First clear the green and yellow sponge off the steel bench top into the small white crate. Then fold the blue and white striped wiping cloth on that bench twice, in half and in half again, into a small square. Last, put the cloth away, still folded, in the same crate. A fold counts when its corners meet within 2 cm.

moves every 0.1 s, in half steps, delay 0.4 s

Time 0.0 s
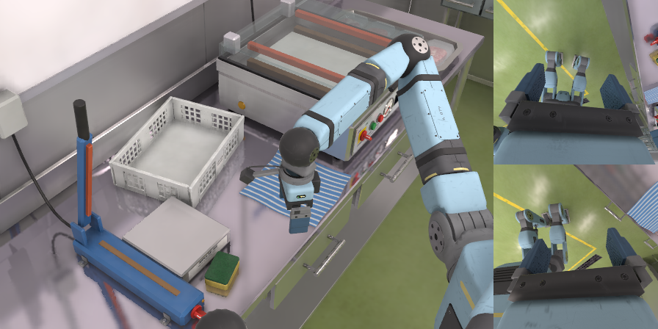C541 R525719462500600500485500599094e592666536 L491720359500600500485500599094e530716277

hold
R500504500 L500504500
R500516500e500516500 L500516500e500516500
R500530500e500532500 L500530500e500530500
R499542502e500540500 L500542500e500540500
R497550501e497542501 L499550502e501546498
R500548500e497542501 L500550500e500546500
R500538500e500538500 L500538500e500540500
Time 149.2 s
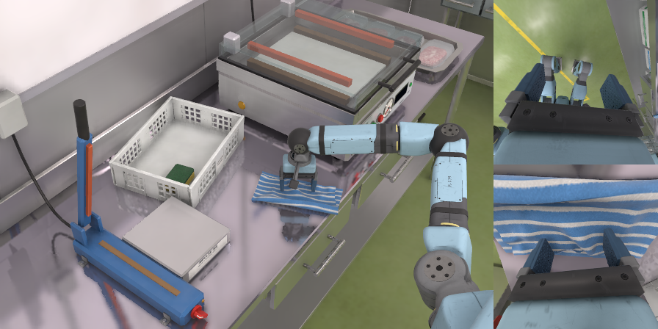C541 R540800566502600500400502504075e636738546 L491760359500600500485500599094e530756277

hold
hold
R500506500
hold
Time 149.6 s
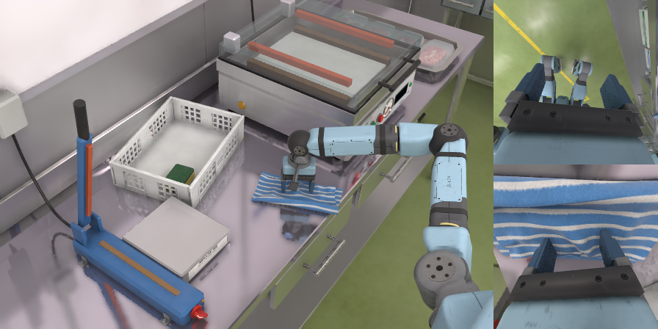C541 R540802566501600500400501504074e635738546 L491760359500600500485500599094e530757277

R500508500
hold
hold
hold
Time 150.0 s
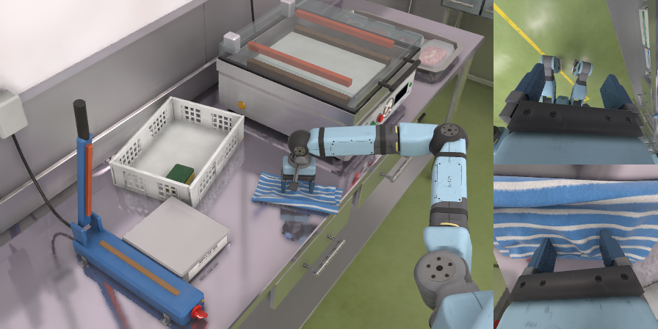C541 R540802566501600500400501504074e635738546 L491760359500600500485500599094e530757277

hold
hold
R500508500499500497505
R503508499
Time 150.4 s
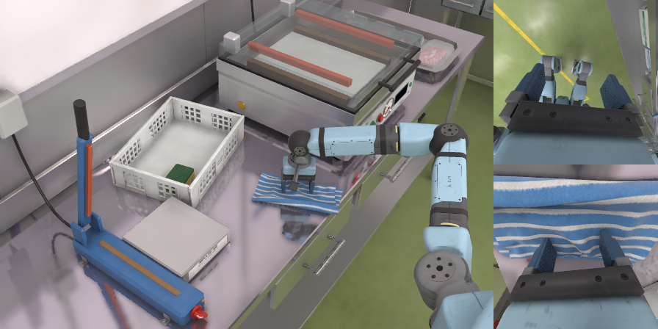C541 R540802566501600500400501504074e635738546 L491760359500600500485500599094e530757277

R504508500499500497510
R507508500
R507508500498500499506
R509508501
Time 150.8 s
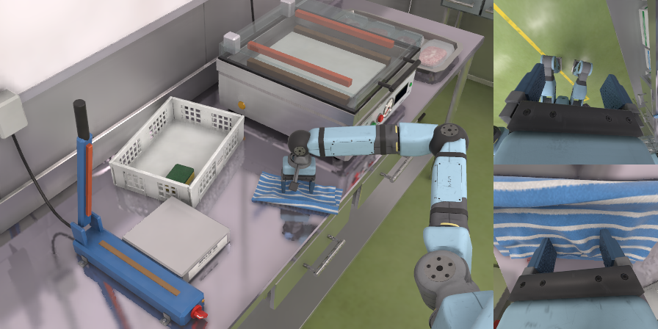C541 R540802566501600500400501504075e635738546 L491760359500600500485500599094e530757277

R508508502499500497505
R506508501
R504508500
hold
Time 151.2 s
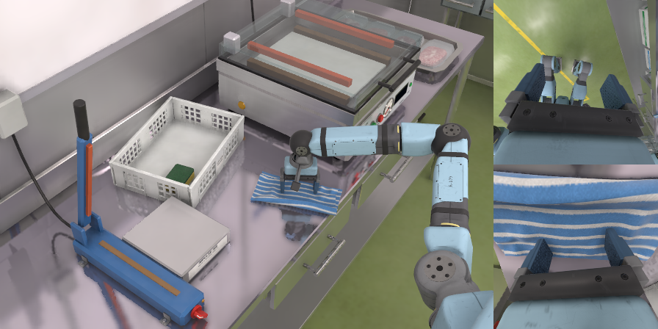C541 R541802566500600499400500504089e637737545 L491760359500600500485500599094e530757277

hold
hold
R503496502
R502482501499500497496
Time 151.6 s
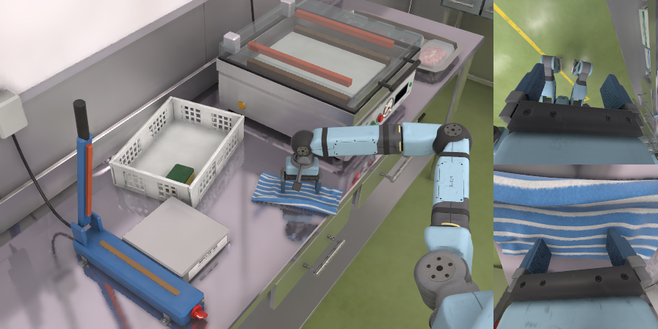C541 R542802566501600500400501504094e637737545 L491760359500600500485500599094e530757277

R497466501
R493456500500500500486
R481456500
R469462500500500500495
